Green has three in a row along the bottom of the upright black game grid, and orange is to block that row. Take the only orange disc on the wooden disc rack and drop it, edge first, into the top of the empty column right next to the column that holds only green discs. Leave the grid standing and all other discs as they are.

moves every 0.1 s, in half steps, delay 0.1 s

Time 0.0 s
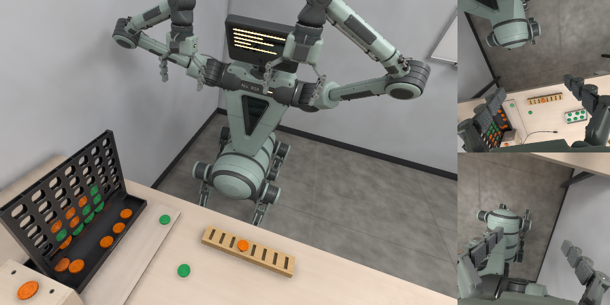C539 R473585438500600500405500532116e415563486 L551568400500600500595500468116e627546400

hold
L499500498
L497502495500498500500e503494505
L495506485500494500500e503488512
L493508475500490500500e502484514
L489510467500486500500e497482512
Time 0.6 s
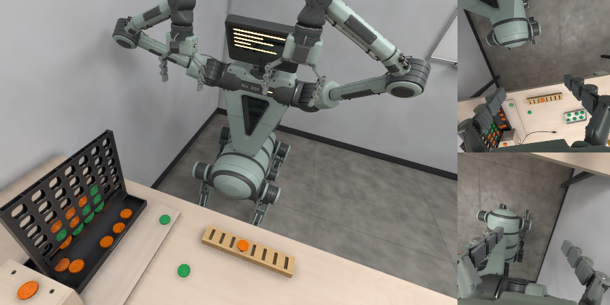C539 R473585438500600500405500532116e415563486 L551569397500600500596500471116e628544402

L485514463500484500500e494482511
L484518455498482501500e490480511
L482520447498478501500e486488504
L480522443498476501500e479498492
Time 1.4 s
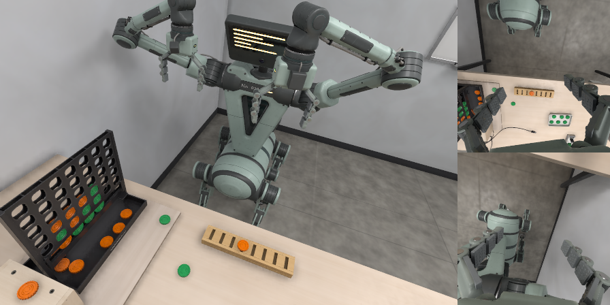C539 R473585438500600500405500532116e415563486 L542578375500600500600500504114e619542400

L481536436498466501460e470510483
L480538437498466501460e470512483
L475542441498466501462e465514481
L476546443498464501500e465514481
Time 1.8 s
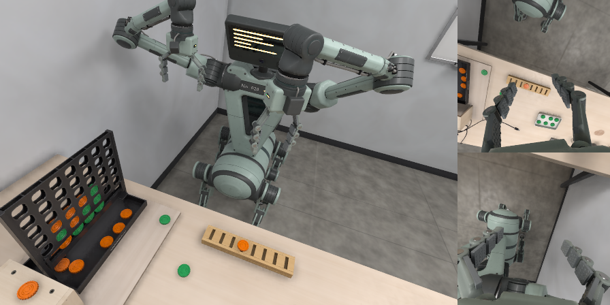C539 R473585438500600500405500532116e415563486 L538585362500600500596500527070e613544397

L479550446500464500500
L481550449498464501500
L482548451498464501500
L484548457498466501500
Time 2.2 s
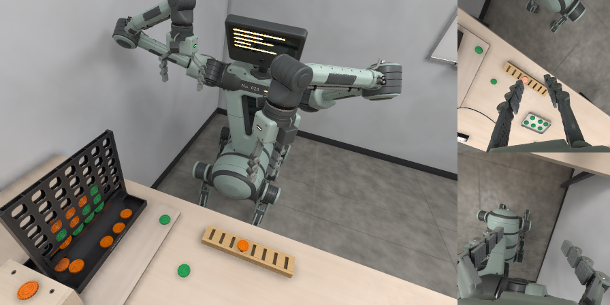C539 R473585438500600500405500532116e415563486 L533596350500600500585500552046e606548393

L485552463498466501500
L487552466498466501500
L489550467498468501500
L492548473500470500500
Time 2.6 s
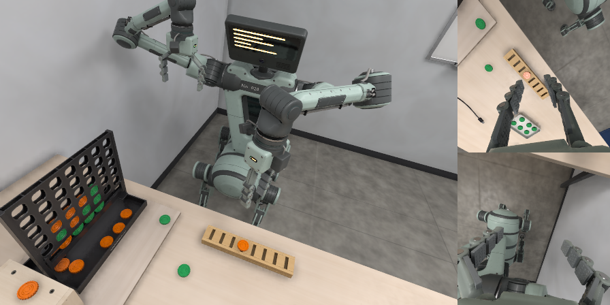C539 R473585438500600500405500532116e415563486 L530607341500600500569500573046e600553390

L494546477500472500500e485514491
L493546481498474501500e488512492
L491542486498476501500e490514493
L493538490500478500500e490514493
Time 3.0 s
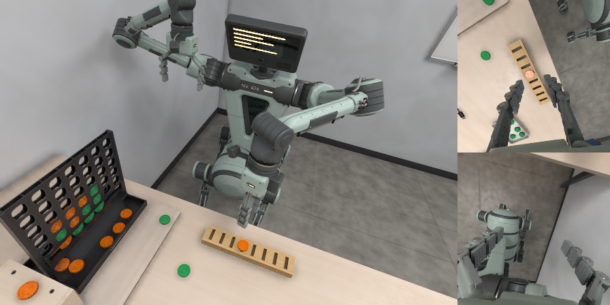C539 R473585438500600500405500532116e415563486 L528619335500600500549500587046e595558387

L496534491500480500500
L497528493498484501500
L499524494498486501500
L500516496500490500500
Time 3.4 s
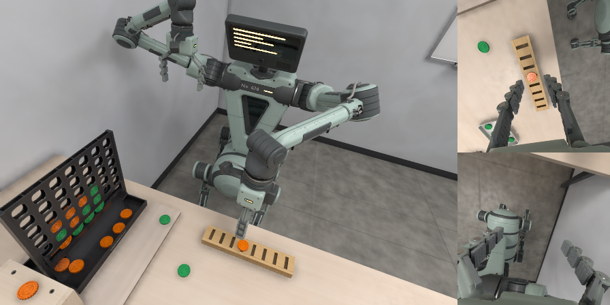C539 R473585438500600500405500532116e415563486 L527625334500600500538500593046e594559386

L499510498500494500500
hold
L500502500
hold
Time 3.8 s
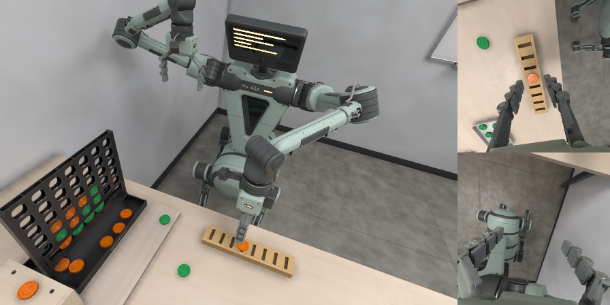C539 R473585438500600500405500532116e415563486 L527628333500600500532500595046e594560386

hold
L500500500500500500496
L500502500
L499506498
L501512497
L503516497
L504520494
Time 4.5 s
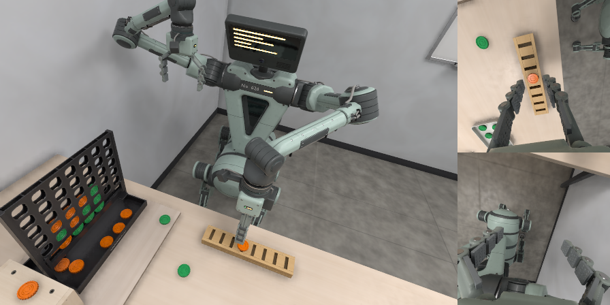C539 R473585438500600500405500532116e415563486 L527630333500600500532500595042e594562385

L504522494
L505524496
L504524498
L502524499
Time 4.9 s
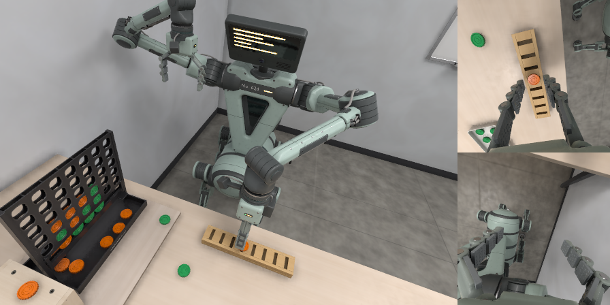C539 R473585438500600500405500532116e415563486 L528634332500600500533500595042e595563384

L501524497
L501520497
L502516499
L500512500
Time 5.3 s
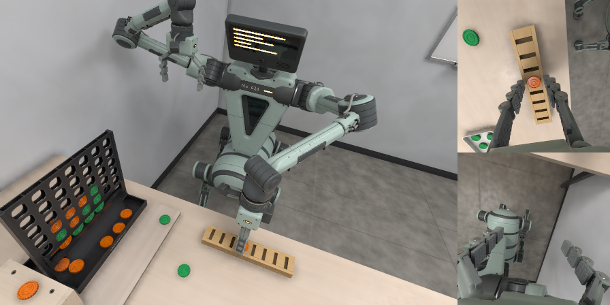C539 R473585438500600500405500532116e415563486 L528639331500600500532500595042e595566383

L500508500
hold
hold
hold
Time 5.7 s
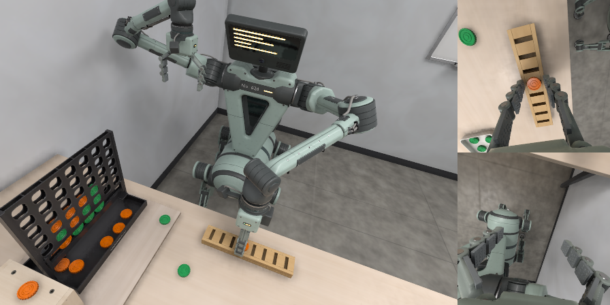C539 R473585438500600500405500532116e415563486 L528641331500600500532500595042e595567383

L497502499
L496504500500500500485
L498504501
hold
hold
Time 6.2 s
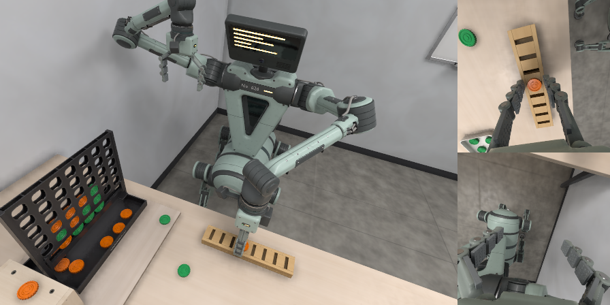C539 R473585438500600500405500532116e415563486 L528641331500600500532500595042e595567383

hold
L500502500
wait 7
L499500498
L499496498
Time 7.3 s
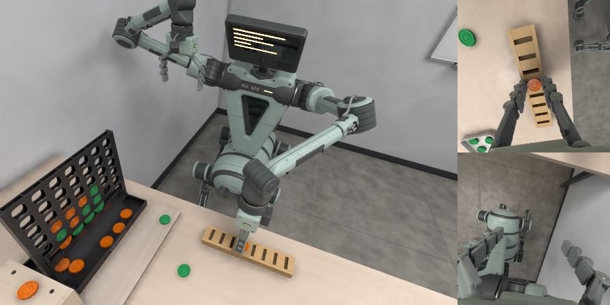C539 R473585438500600500405500532116e415563486 L528641331500600500532500595031e594567383

L500488500
L500480500
L500476500
L498474501
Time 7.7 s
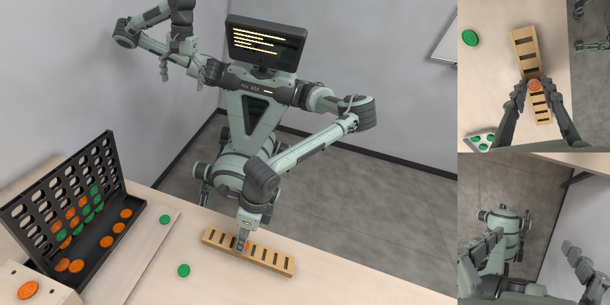C539 R473585438500600500405500532116e415563486 L528639331500600500532500595031e595566383

L496468500501500502500
L496464500
L496460500503500505500e497480508
L494456501503500507500e502482508
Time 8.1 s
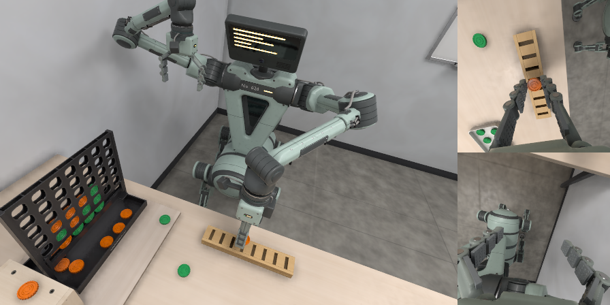C539 R473585438500600500405500532116e415563486 L527632331499600500533500595031e594564384

L492452502502500510500
L490452502503500512500
L489450501507500515500
L487448500506500517500
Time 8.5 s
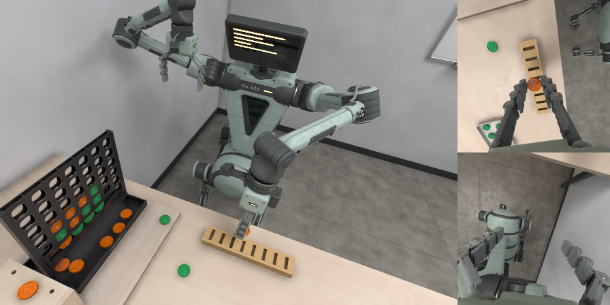C539 R473585438500600500405500532116e415563486 L525621332490599503533500595031e596560386

L485448500506500517500
L482446504507500519500
L478444504507500521500
L478444504508500523500
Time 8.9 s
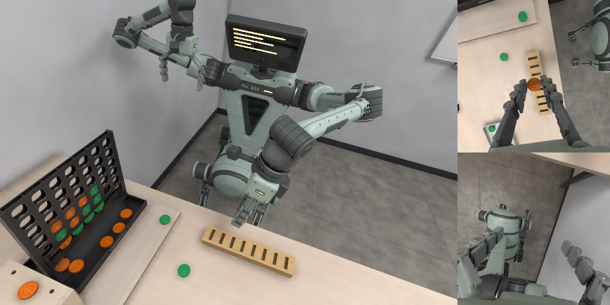C539 R473585438500600500405500532116e415563486 L522610332478597507532500595031e597560386

L473446504509500524500
L469446503508500527500
L465448505508500527500
L464448508508500527500
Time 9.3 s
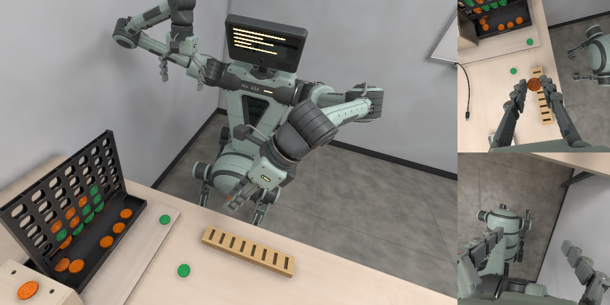C539 R473585438500600500405500532116e415563486 L516598333461591513533500595031e597560386

L462450509508500527500
L459454508509500529500e497504499
L459456510512500530500
L457458511511500528500
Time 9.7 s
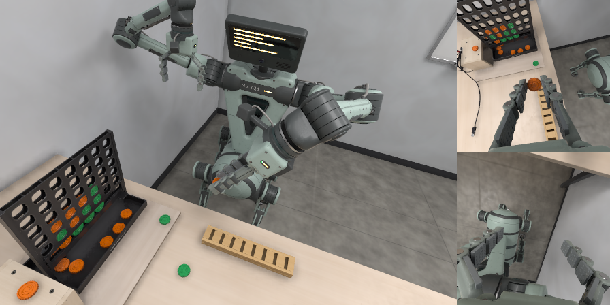C539 R473585438500600500405500532116e415563486 L508587335443580519533501595031e596561385

L454462510509498529500
L451468509510500531500
L451470509510500531500
L450472510509500529500
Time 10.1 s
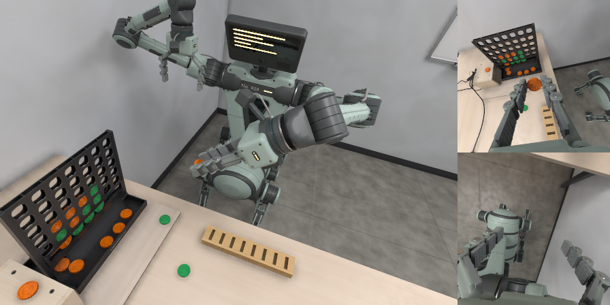C539 R473585438500600500405500532116e415563486 L498578337427564525532500595031e595564384

L450472512509500529500
L450476510511500528500
L451480509510500526500
L453484508507498525500
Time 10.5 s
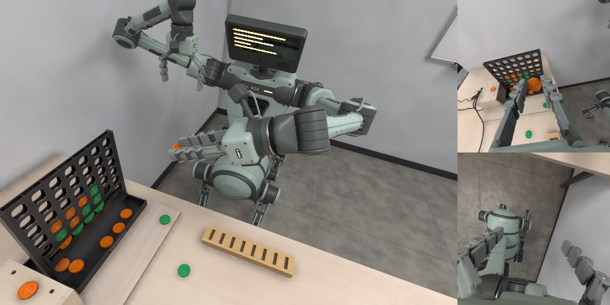C539 R473585438500600500405500532116e415563486 L485572340414542530533499595031e592571382

L456486509507498525500
L456490509507500525500
L455492508508500523500
L458492509507500521500e480522496
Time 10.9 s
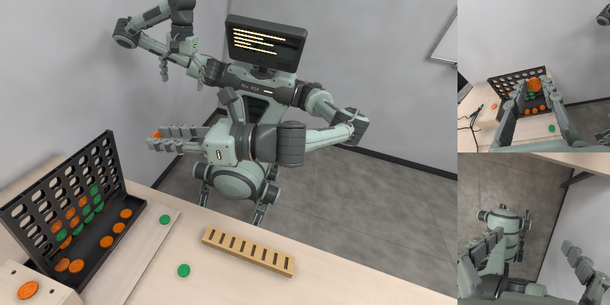C539 R473585438500600500405500532116e415563486 L476569342409526531532500595031e590576381

L462494509507500519500
L465498510506500517500
L468498508505500515500
L475500507504500514500
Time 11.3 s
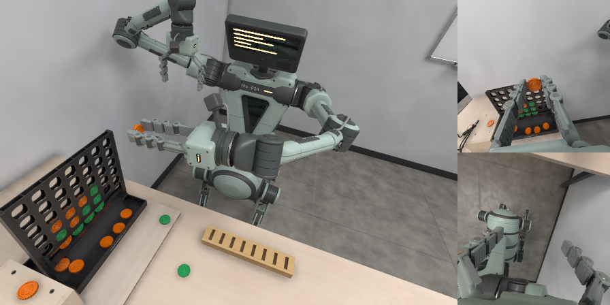C539 R473585438500600500405500532116e415563486 L467568344406509532532500595031e585583380

L478498506503498512500
L484500503502498510500
L490500502503500505500
L495502503502500504500
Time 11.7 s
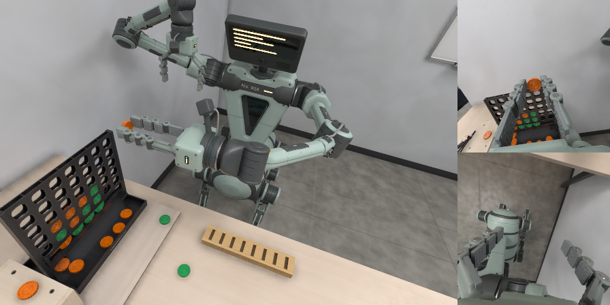C539 R473585438500600500405500532116e415563486 L462567345405501532532500595031e583586380

L496502502
hold
hold
L496500500
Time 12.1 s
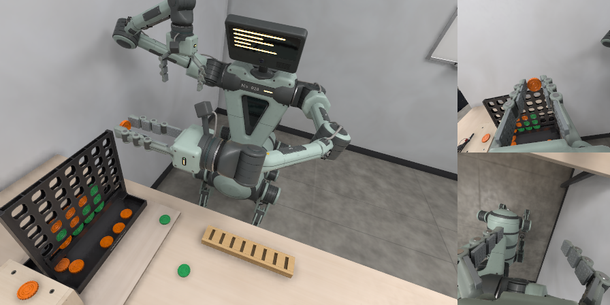C539 R473585438500600500405500532116e415563486 L462568345405500532532500595031e583587380

L488500503
L478502506
L473504508
L468506508
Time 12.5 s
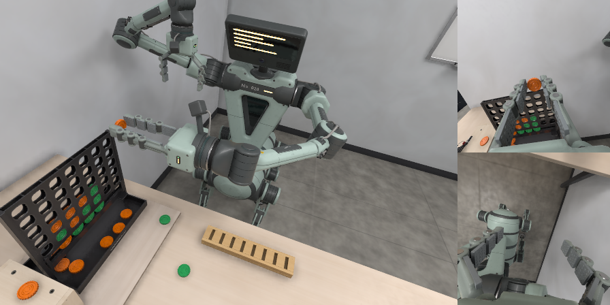C539 R473585438500600500405500532116e415563486 L458568346405500532532500595031e579587380

L465508510
L461510511500498500500
L461512511
L464512508500498500500
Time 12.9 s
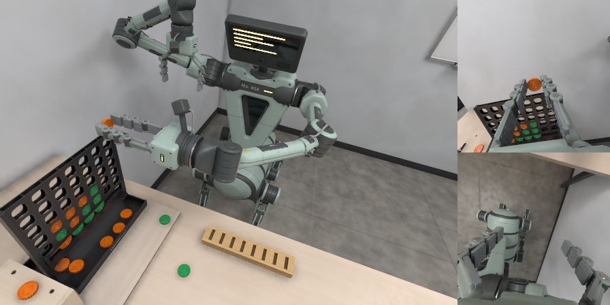C539 R473585438500600500405500532116e415563486 L450570349405500531531500595031e574588381

L466514507
L468514508500498500500
L472516506
L477516506500498500500
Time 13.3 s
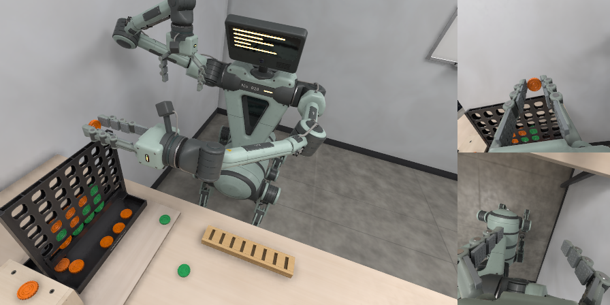C539 R473585438500600500405500532116e415563486 L443573350405500530530500595031e568589383

L480514505
L486514504500498500500
L492514502
L496512500
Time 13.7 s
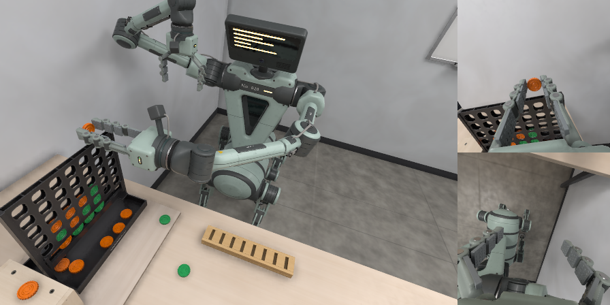C539 R473585438500600500405500532116e415563486 L439576351404500529529500596031e565590384

L497510499
L498508501
hold
hold
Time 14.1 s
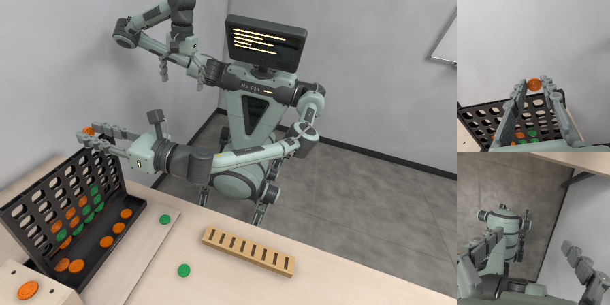C539 R473585438500600500405500532116e415563486 L439578351404500529529500596031e564592384

L500500500
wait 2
L502502499
L503506497
L503508497
L502506499
L502504499
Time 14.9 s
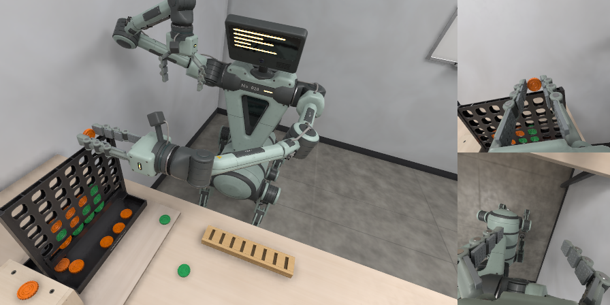C539 R473585438500600500405500532116e415563486 L439580351404500529529500596031e565593384

hold
L500502500
hold
hold
hold
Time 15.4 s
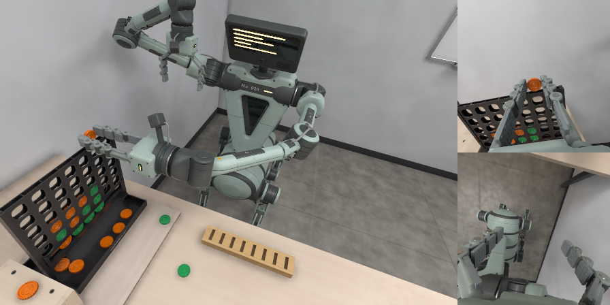C539 R473585438500600500405500532116e415563486 L439580351404500529529500596031e565593384

hold
L500502500
L500504500
L502504499
L502504499
hold
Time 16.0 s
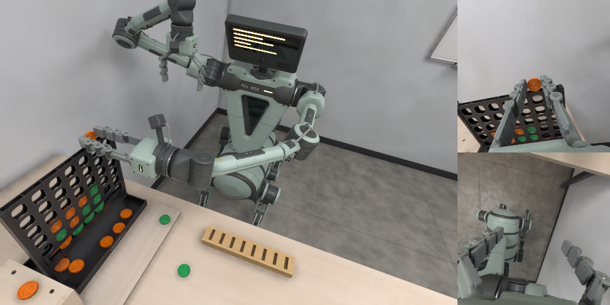C539 R473585438500600500405500532116e415563486 L440581351404500529529500596031e565593384

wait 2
L500502500
L500504500
L500506500
L499506498
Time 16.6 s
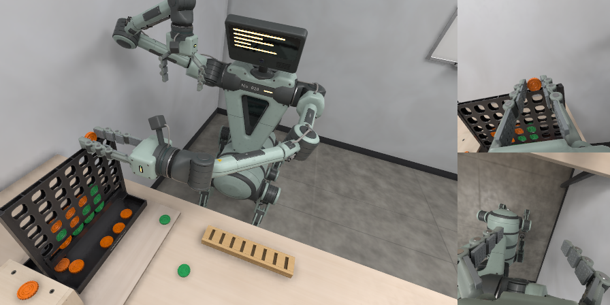C539 R473585438500600500405500532116e415563486 L439582351404500529529500596031e565594384

L499504498
L500504500
L500504500
hold
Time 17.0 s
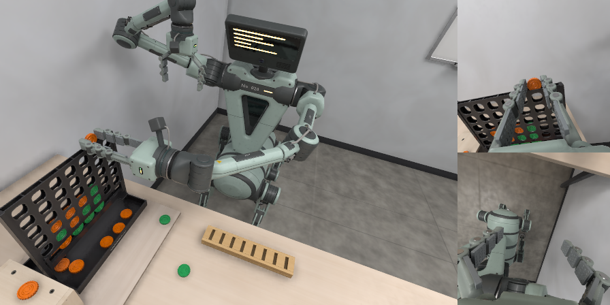C539 R473585438500600500405500532116e415563486 L439582351404500529529500596031e565594384

hold
L500500500500500500515
hold
hold
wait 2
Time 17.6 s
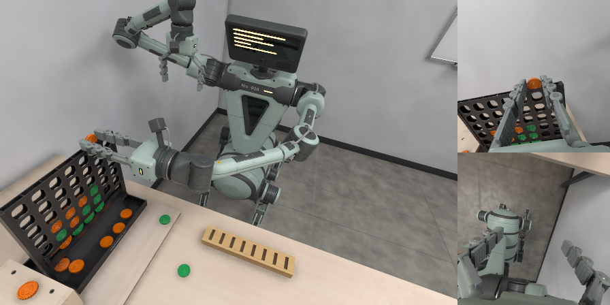C539 R473585438500600500405500532116e415563486 L439583351404500529529500596031e565594384

hold
hold
hold
hold
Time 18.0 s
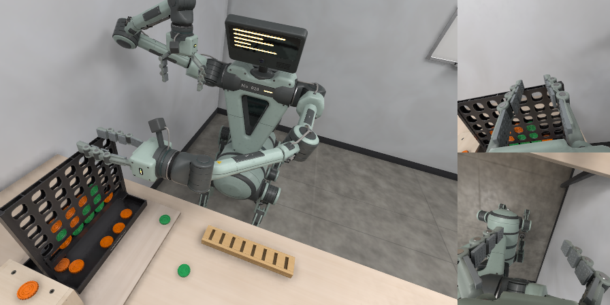C539 R473585438500600500405500532116e415563486 L439583351404500529529500596046e565594384

hold
L504496498
L508490498
L516482497
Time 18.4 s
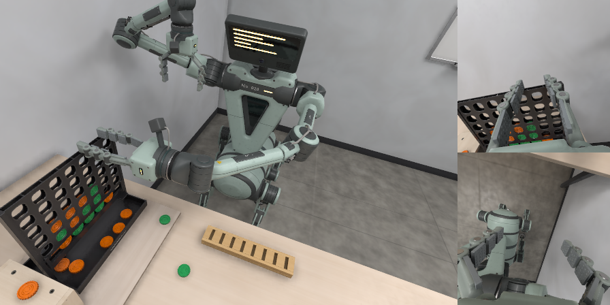C539 R473585438500600500405500532116e415563486 L440582351404500529529500596046e565594384

L525476497500500500540
L534470497500500500540e536480488
L539468498500500500540
L544464500500500500540
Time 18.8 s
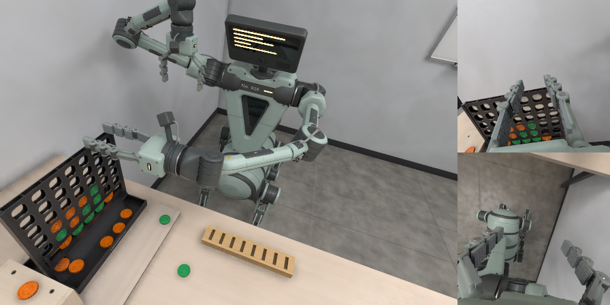C539 R473585438500600500405500532116e415563486 L446576350404500529529500596046e574590381

L549464502500500500540
L553462504500502500540
L553464509500502500540
L553464515500500500538
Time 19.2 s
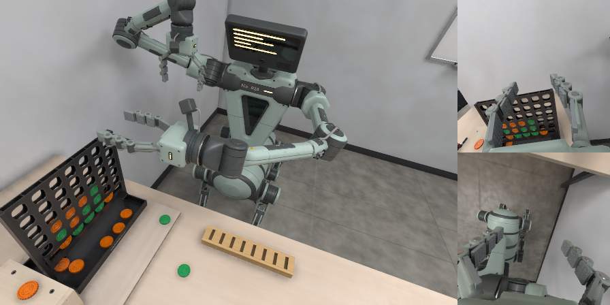C539 R473585438500600500405500532116e415563486 L457568350404500529529500596085e586587379

L556464516
L555466519
L550472523
L545476521
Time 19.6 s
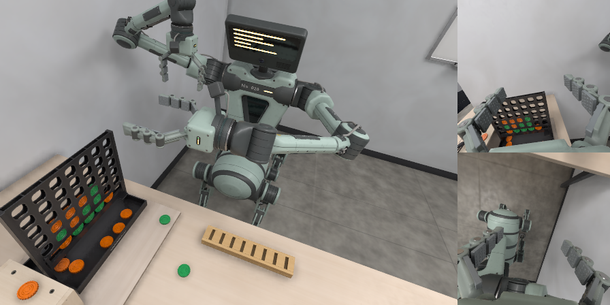C539 R473585438500600500405500532116e415563486 L468562354404500528528500596116e596585379

L537480518e537484503
L526486514
L516490510
L507496506
